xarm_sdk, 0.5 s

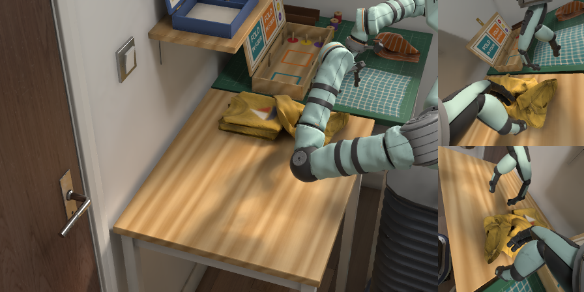R 404 -163 129, -28 -4 -96, 77 58 -25, 41, tips 13 13 104, 18 66 105, 4 66 105. L 425 -25 149, -19 -3 -98, -84 52 15, 41, tips 13 -12 104, 17 -66 105, 3 -66 105. Base. Camera -100 1563 1268, 38 -69 -61, -88 -47 -1
right.set_servo_cartesian([403.8, -163.4, 129.2, -165.6, -7.8, 125.1])
right.set_gripper_position(430)
right.move_thumb(12.6, 12.6, 104.2)
right.move_index(17.9, 65.9, 105.4)
right.move_middle(3.5, 66.1, 105.5)
left.set_servo_cartesian([425.2, -25.4, 149.5, 171.6, -6.8, -120.6])
left.set_gripper_position(429)
left.move_thumb(12.7, -12.5, 104.4)
left.move_index(17.5, -65.7, 105.2)
left.move_middle(3.2, -65.8, 105.4)
base.move(0.0, 0.0, 0.0)

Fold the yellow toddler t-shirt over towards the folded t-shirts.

right.set_servo_cartesian([427.0, -163.2, 136.1, -168.0, -3.7, 114.6])
right.set_gripper_position(423)
right.move_thumb(12.6, 12.3, 104.3)
right.move_index(17.9, 65.8, 105.4)
right.move_middle(3.6, 66.0, 105.5)
left.set_servo_cartesian([475.5, -39.9, 156.4, 176.0, -4.4, -130.3])
left.set_gripper_position(428)
left.move_thumb(12.8, -12.6, 104.5)
left.move_index(17.5, -66.5, 104.9)
left.move_middle(3.1, -65.8, 105.4)
base.move(0.0, -0.2, 0.0)
